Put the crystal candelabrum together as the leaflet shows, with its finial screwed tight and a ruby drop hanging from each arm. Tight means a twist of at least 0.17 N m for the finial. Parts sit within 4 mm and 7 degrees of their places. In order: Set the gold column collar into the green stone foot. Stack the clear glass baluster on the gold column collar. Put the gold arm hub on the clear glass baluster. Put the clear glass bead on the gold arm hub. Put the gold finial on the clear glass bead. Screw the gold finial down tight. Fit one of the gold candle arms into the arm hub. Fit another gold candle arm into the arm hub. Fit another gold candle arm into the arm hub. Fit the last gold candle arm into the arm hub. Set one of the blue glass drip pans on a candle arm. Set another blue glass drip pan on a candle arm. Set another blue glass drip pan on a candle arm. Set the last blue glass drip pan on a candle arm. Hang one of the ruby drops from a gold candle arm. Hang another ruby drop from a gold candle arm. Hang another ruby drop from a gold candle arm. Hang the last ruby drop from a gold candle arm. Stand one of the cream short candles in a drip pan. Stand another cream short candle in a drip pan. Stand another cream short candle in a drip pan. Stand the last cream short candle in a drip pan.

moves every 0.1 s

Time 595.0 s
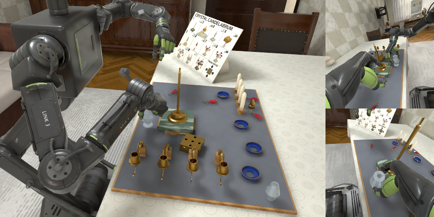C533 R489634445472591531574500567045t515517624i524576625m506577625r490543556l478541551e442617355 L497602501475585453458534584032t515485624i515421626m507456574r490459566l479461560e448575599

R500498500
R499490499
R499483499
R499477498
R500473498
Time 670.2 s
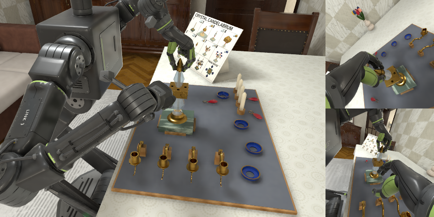C533 R493602407486585550558466574053t515513624i524580626m506581625r490540566l479539560e425604338 L516591454499600499402499519015t516470624i524441624m504440624r490457556l478458551e514526530

L500503502500519500500t500469487i497514494
L500503502500519500500
L500503502500519500500
L501503502500519500500
L501503502500519500500
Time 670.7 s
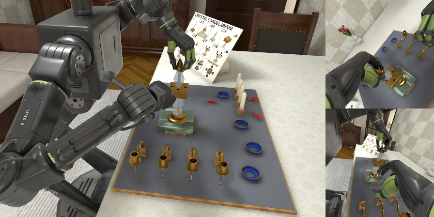C533 R493602407486585550558465574053t515513624i524580626m506581625r490540566l479539560e425604338 L516591454499600499414499552015t515471624i522441624m504440624r490457556l478458551e515533540

L501503502500519500500
L501503502500519500500
L501503502500519500500e498509516
L501503502500519500500
L501503502500519500500t499469487
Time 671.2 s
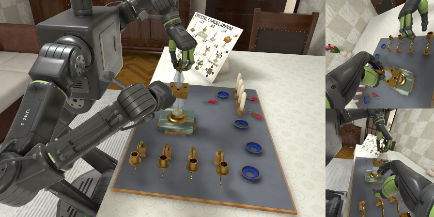C533 R493602407486585551558465574053t515513624i524580626m506581625r490540566l479539560e425604338 L516591454499600500437499578015t515470624i522441624m504440624r490457556l478458551e515539548

L501503502500519500500
L502503502499519500500
L502503502499519500500
L502503502500519500500
L502503501500519500500
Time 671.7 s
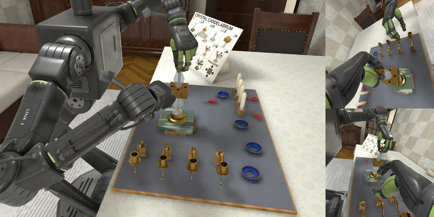C533 R493602407486585550558466574053t515513624i524580626m506581625r490540566l479539560e425604338 L516591454499600500468499595015t514470624i522441624m504440624r490457556l478458551e516546553

L502502502500519500500
L503502502500519500500e502508501
L503503501500519500500
L502503501500519500500
L502503501500520500500
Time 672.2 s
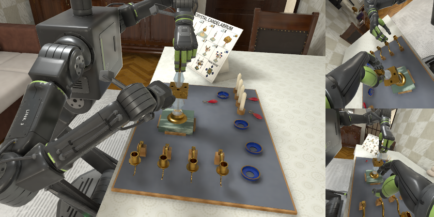C533 R493602408486585550558465574053t515513624i524580626m506581625r490540566l479539560e425604338 L516591454499600501503499600015t514470624i522441624m504440624r490457556l478458551e518553553

L502502501500520500500
L502503500499519500500
L501504500499519500500
L501504500499519500500t499470488
L501504500499519500500e506505489
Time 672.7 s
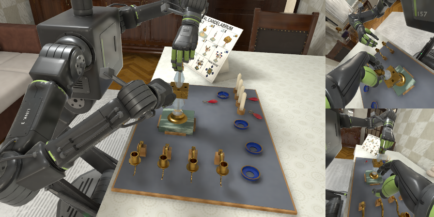C533 R493600408486585550558466574053t515513624i524580626m506581625r490540566l479539560e426603337 L516591454498600502538499593015t514470624i522441624m504439624r490457556l478458551e522559548

L501504500499519499500
L501504500499519499500
L501504500500519500500
L501504499500519500500
L501504499499519500500
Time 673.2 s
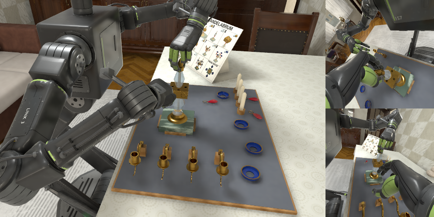C533 R493600408486585550558466574053t515513624i524580626m506581625r490540566l479539560e426603337 L516591454499600502567499574016t513471624i522441624m504439624r490457556l478458551e525562541

L501504499499519500500
L501504500499519499500e504499483
L501504500499519499500
L501504499500519500500
L501503499500519500500
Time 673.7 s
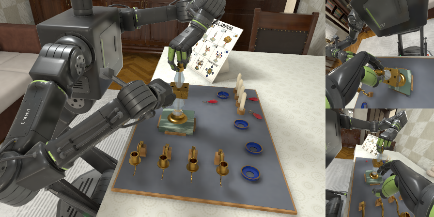C533 R493600407486585550558466574053t515513624i524580626m506581625r490540566l479539560e426603337 L516591454500600502589499546015t513470624i522441624m504439624r490457556l478458551e527564533

L500503499499519500500
L500504499499519500500
L500504499499519499500e502496481
L500504499499519499500
L500503499500515500500
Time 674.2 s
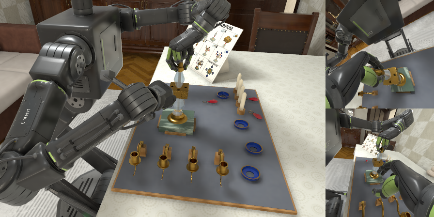C533 R493602408486585550558466574053t515513624i524580626m506581625r490540566l479539560e425604338 L516591454501600501599499513015t513470624i522441624m504439624r490457556l478458551e528564524

L500503499500511500500
Li499514495m501518491
hold
L499502499500501500500
hold
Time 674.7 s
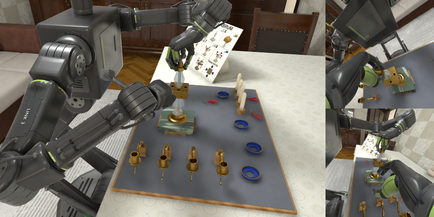C533 R494600408486585551558466574053t515513624i524580626m506581625r490540566l479539560e426603337 L516591454500600502600499503014t512470624i524443624m503439625r490457556l478458551e528564521

hold
Lt500477492i498509497m502516492
L499503498t500492498i499502499m501505498
Lt500501500i500498500m500499500
Lt500503500i500496500m499496500
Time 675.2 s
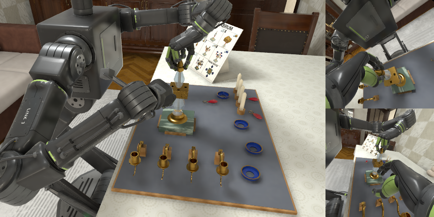C533 R494600408486585550558466574053t515513624i524580626m506581625r490540566l479539560e426603337 L516590454500600502600500503017t514472624i524441624m503438625r490457556l478458551e528564521

Lt499504500i500496500m499495500
Lt500511500i501485501m501487501r500502504l500502504
Lt501510500i500483501m502490501r500501503l500501503
Lt502505500i499490500m503494500r500502506l501502506
Li499498500r500501504l500501503
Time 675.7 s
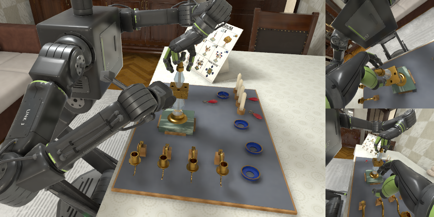C533 R494602407486585551558466574053t515513624i524580626m506581625r490540566l479539560e425604338 L516592454500600502600500503043t514483624i524424625m504425626r490459560l478460555e528565521

Lm502499500r500500504l500500503
Lr500500502l500500502
Lr500500502
Lr500500502
Lr500500502l501500501
Lr500501501
L499501501500499500500
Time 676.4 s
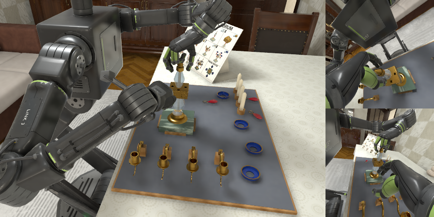C533 R494602407486585550558466574053t515513624i524580626m506581625r490540566l479539560e425604338 L516592454500600502600500503043t515482624i524424625m506425625r490460566l479461559e528565521

L499501501500492500500
L499501502500484500500
L499500502499474500500e497493524
L499500501499466500500
L499501501500463500500
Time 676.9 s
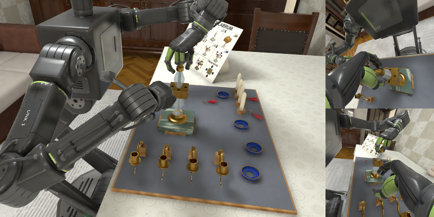C533 R494602408486585551558466574053t515513624i524580626m506581625r490540566l479539560e425604338 L516592454500600502589499545043t515482624i524424625m506425625r490460566l479460559e527564531

L500501501500462500500
L500501501500462499500e490488532
L499500501499463500500
L499500501499463500500
L499501502500462500500e487480524
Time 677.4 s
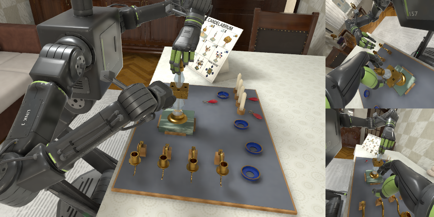C533 R494602407486585551558466574053t515513624i524580626m506581625r490540566l479539560e425604338 L517592454499600502539499592043t515482624i524424625m506425625r490460566l479460559e522560547

L499500502500462500500
L499500501499463500500
L499501501499463500500
L499508501500462500500e488472503
L498508501500462500500
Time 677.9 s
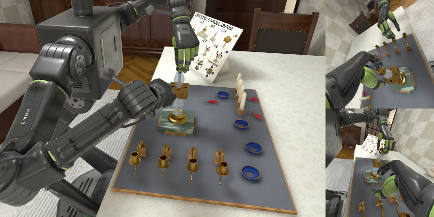C533 R494601407486585550558466574053t515513624i524580626m506581625r490540566l479539560e426603337 L517590454499600501470499595043t515482624i524424625m506425625r490460566l479460559e516547554

L498507501500462500500
L499507501500462500500
L500508501500462500500
L500508501500462500500
L500507500500462500500e497472465
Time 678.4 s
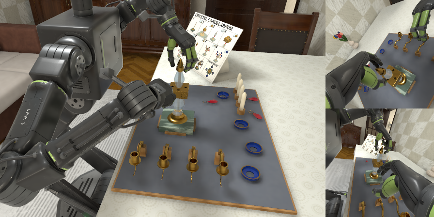C533 R493600407486585550558466574053t515513624i524580626m506581625r490540566l479539560e426603337 L516590455499600499415499553043t515482624i524424625m506425625r490460566l479460559e514533544

L499507500500462500500
L499507501500462500500
L499503501500462500500e492479462
L500500501500462500500
L500501501500462500500
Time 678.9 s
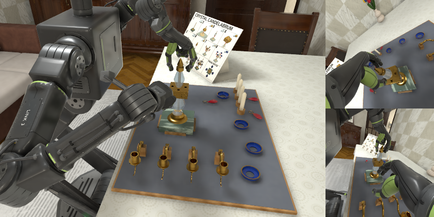C533 R493602407486585550558466574053t515513624i524580626m506581625r490540566l479539560e425604338 L516592455499600499401499485043t515482624i524424625m506425625r490460566l479460559e511522523

L499501501500464500500
L499501501500471500500
L500501501500479500500e493493483
L500501501500489500500
hold
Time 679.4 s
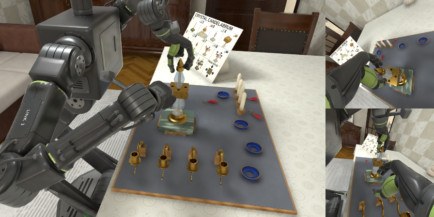C533 R493602407486585550558466574053t515513624i524580626m506581625r490540566l479539560e425604338 L516592455500600499415499448043t515482624i524424625m506425625r490460566l479460559e508519511

hold
L500501501500500500500
hold
L500501501500497500500
L500501501500493500500
L501501500500492500500
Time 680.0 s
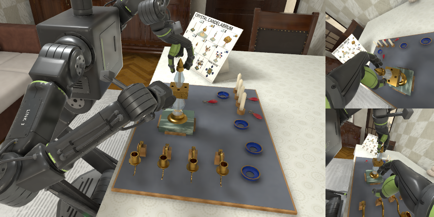C533 R493602407486585550558466574053t515513624i524580626m506581625r490540566l479539560e425604338 L516592455500600499418499442043t515482624i524424625m506425625r490460566l479460559e508519510

hold
hold
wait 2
Lt500495500i500505500m500505500
hold
Li500505500m500506500
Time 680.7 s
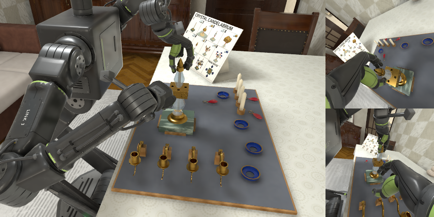C533 R493602407486585550558466574053t515513624i524580626m506581625r490540566l479539560e425604338 L516592454500600499420499440035t515479624i524428625m506428626r490460566l479460559e508519509

Lt500496500i500505500m500505500
Li500505500m500506500
Lt500497500i500505500m500506500
Lt500496500i500505500m500506500
Lt500496500i500505500m500506500
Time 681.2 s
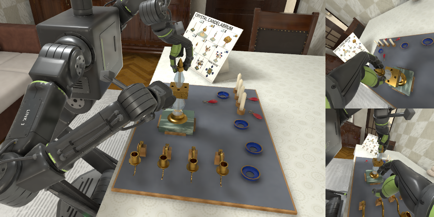C533 R493602407486585550558466574053t515513624i524580626m506581625r490540566l479539560e425604338 L516592454500600499420499440023t515474624i524436626m506437626r490460566l479460559e508519509

Lt500496500i500506500m500501500
Lt500499500i500502500m500502499
Lt500493499i499503499m500505498
Lt501487497i498506498m500508497r500500497l500500498
hold
Lt501487497i499507498m499508497r500500497l500500497
Lr500500497
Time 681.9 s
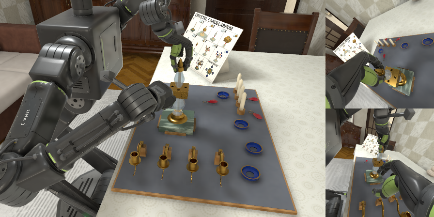C533 R493602407486585550558466574053t515513624i524580626m506581625r490540566l479539560e425604338 L516592454500600499420499440018t515472625i524439626m506439626r490460563l479460557e508519509

Lt502486496m499509497r500500497l501499498
Li499508498r500500497l501499498
L499501501500501500500r500500497l500499498
L499501501500508500500t502485496i499508497l500500498
L499501501499517500500r500499498l500500498
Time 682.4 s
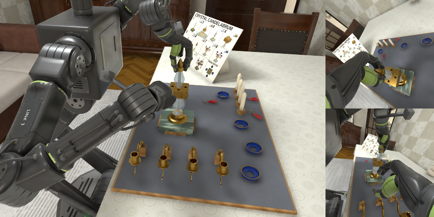C533 R494602407486585550558466574053t515513624i524580626m506581625r490540566l479539560e425604338 L516592454500600499417500444018t515472624i524439626m506440626r490460559l479459553e508519510

L499501501499527500500t501484495i498509497m500509496
L499501501500535500500t501483495r500499499l500499499
L499501501500539500500i498510497m500509496r499499499l500499499
L499501501500540500500t500482495e504509540
L499501501499539500500r500499499
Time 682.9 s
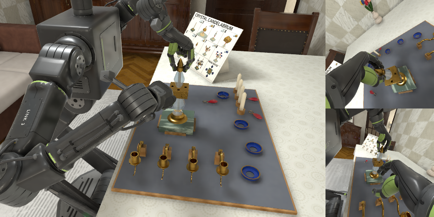C533 R494602407486585550558466574053t515513624i524580626m506581625r490540566l479539560e425604338 L517592454499600499400499505017t516471624i524439626m506440626r490459557l478458551e512524526

L499501501499539500500r500498499
L499501501500539500500
L499501502500539500500e501521539
L499501502500540500500
L499501502500540500500
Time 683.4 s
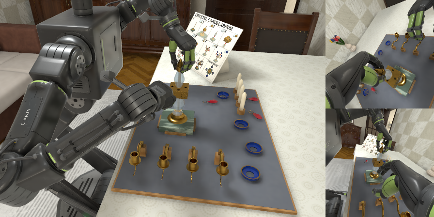C533 R494602407486585551558466574053t515513624i524580626m506581625r490540566l479539560e425604338 L517592454499600500429499570017t516471624i524438626m506440626r490457556l478458551e515536546

L499501501500539500500
L499501501500539501500
L500501502500539501500
L500501502499539500500
L500501502499540500500
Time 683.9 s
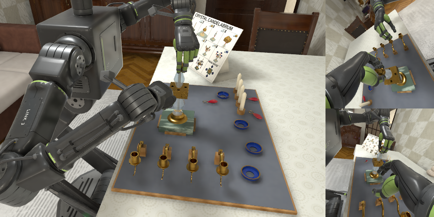C533 R494602407486585550558466574053t515513624i524580626m506581625r490540566l479539560e425604338 L517592454499600501494499600017t516471624i524438626m506440626r490457556l478458551e518551553

L500501502500540500500e511518486
L499501502501540500500
L499501502501540500500
L500501502501540501500
L500501502500540501500t499484495i498511496e512506467
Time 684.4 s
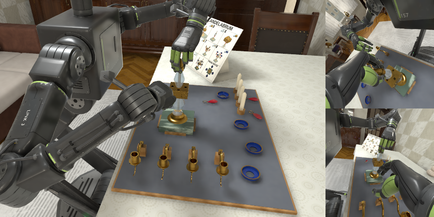C533 R494602407486585550558466574053t515513624i524580626m506581625r490540566l479539560e425604338 L517592453499600501563499578017t516471624i524438626m506440626r490457556l478458551e524562543

L499501502500540500500
L499501502500540499500
L500501502501540499500
L500501502501538499500e504495462
L500501502501531500500
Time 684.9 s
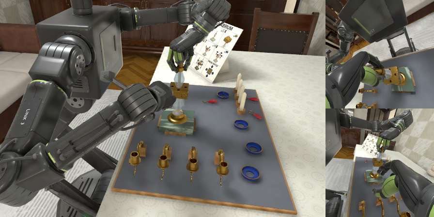C533 R494602407486585550558466574053t515513624i524580626m506581625r490540566l479539560e425604338 L516592453500600501599499515017t514471624i524438626m506439626r490457556l478458551e528564524

L500501502501522500500e500490479
L500501501500512500500
L500501501500504499500
hold
hold
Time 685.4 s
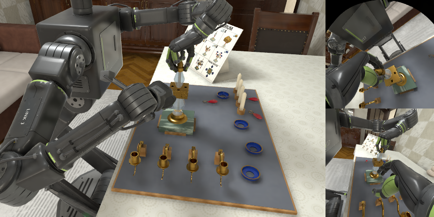C533 R493602407486585550558466574053t515513624i524580626m506581625r490540566l479539560e425604338 L516592453500600501600500494017t514471624i524438626m506439626r490457556l478458551e528563519

Lt501487496i499508497m500507497
Lt500496499i500503499m500503499
Lt500501500i500499500m500499500
Lt500503500i499497500m500497500
Lt500505500i499495500m500495500
Lt500512500i500486500m500485499r500502504l500501501
Lt501508500i500489500r500501503l501502505
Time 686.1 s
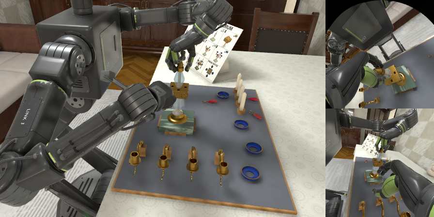C533 R494602407486585550558466574053t515513624i524580626m506581625r490540566l479539560e425604338 L516592453501600501600499494032t514478624i524430626m506431626r490458557l478459551e528563519

Li500494499m500493499r500502506l500501504
Lr500500504l500501503
Lm500501500r500500504l500500502
Lr500500502
Lr500500502l500500502
Lr500500502
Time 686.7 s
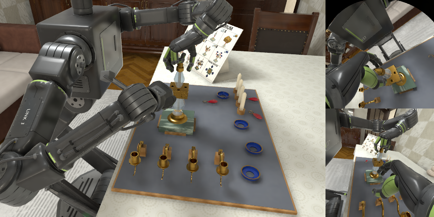C533 R494602407486585550558466574053t515513624i524580626m506581625r490540566l479539560e425604338 L516592453501600501600499494043t515482624i524424625m506424625r490459565l478460558e528562519

Ll500500502
Lr500501501
L499501502500499500500
L499501502500491500500l501501501
L500501501500480500500e498494517
L500501501500467500500
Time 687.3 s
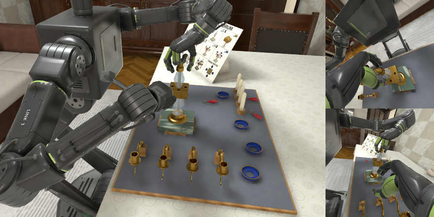C533 R494602407486585551558466574053t515513624i524580626m506581625r490540566l479539560e425604338 L517592453501600502599499515043t515482624i524424625m506424625r490460566l479461560e528562523

L499500502500458500500
L499499502499454500500e492491541
L499500501499453500500
L499501501499453500500e486484539
L499501501499454500500
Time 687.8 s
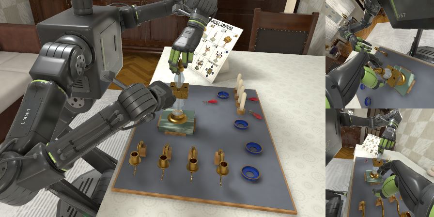C533 R494602407486585550558466574053t515513624i524580626m506581625r490540566l479539560e425604338 L517592454499600502553499585043t515482624i524424625m506424625r490460566l479461560e524558544

L499500501499454499500
L499500501500454500500e481470523
L499500501499455500500
L498501501499456500500e480459506
L499501500499457500500
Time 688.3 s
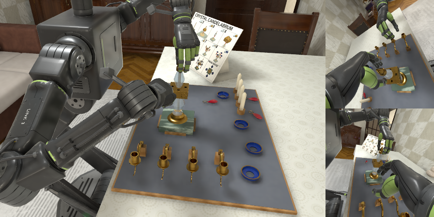C533 R494600407486585550558466574053t515513624i524580626m506581625r490540566l479539560e426603337 L517590454499600500473499596043t515482624i524424625m506424625r490460566l479461560e514542554

L498508501500458500500
L499508501500456500500
L499508500500454500500e491464468
L500507500500453500500
L500507500500453500500e490467454
